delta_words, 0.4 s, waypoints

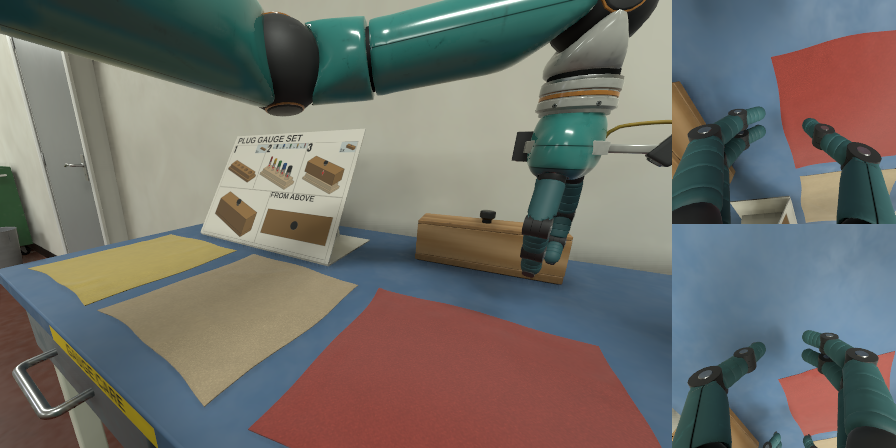R 375 99 134, 0 100 0, -72 0 -69, 40, tips 0 -29 146, 12 28 147, -12 28 147. L 227 107 280, -2 100 3, -70 0 -71, 41, tips 0 29 145, 12 -28 147, -12 -28 147. Base. Head 46 14. Camera 1065, 0 25 97, 100 0 0

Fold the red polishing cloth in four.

R right 0 tipaway 0 open 1t500500500i500500500m500500500 L right 0 tipaway 0 open 1t500500500i500499500m500500500 B473512614
